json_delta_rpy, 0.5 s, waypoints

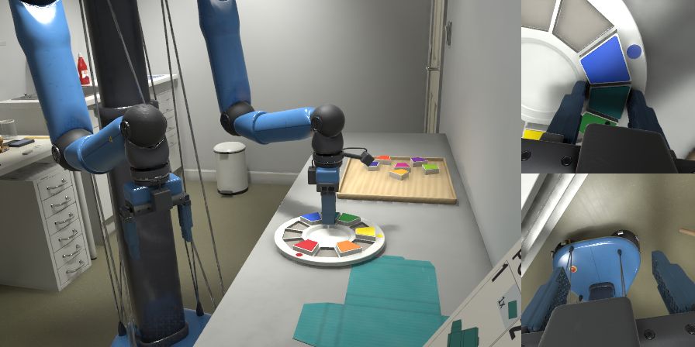R 439 -142 87, 0 0 -100, 0 -100 0, 94. L 451 264 28, 0 0 -100, -71 70 0, 49. Camera 1193 -393 474, -80 51 -32, 55 83 -6

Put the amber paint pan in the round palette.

{"right": {"position": {"x": -0.1, "y": 0.0, "z": 0.3}}, "left": {"position": {"x": -0.3, "y": 2.9, "z": 37.2}, "rotation": {"roll": -0.3, "pitch": 0.2, "yaw": 1.0}}}
